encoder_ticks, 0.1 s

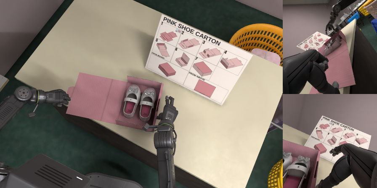R joints -6 17 -11 112 -3 -42 45, 514 -187 114, 44 26 -86, 89 -29 36, 81, tips 13 -10 103, 20 89 104, 5 90 106, -8 34 56, -18 33 50. L joints 12 49 -31 81 116 -53 -90, 454 246 57, 13 -36 -92, -33 87 -38, 17, tips 13 -6 94, 17 -35 54, 5 -37 62, -8 -34 56, -18 -33 50. Torso joints 761. Base. Camera 120 -180 1281, 35 8 -93, 22 -97 0
1978,2236,1923,3319,2010,1570,2556,81,13,-10,103,20,89,104,5,90,106,-8,34,56,-18,33,50,2187,2610,1694,2965,3367,1446,1029,17,13,-6,94,17,-35,54,5,-37,62,-8,-34,56,-18,-33,50,761,0,0,2048

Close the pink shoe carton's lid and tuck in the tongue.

1954,2189,1924,3327,1909,1561,2615,80,13,-11,103,20,89,105,5,90,106,-9,34,55,-18,33,49,2191,2565,1685,2896,3361,1442,975,17,13,-6,94,17,-35,54,5,-37,63,-8,-34,56,-18,-33,51,761,0,0,2048
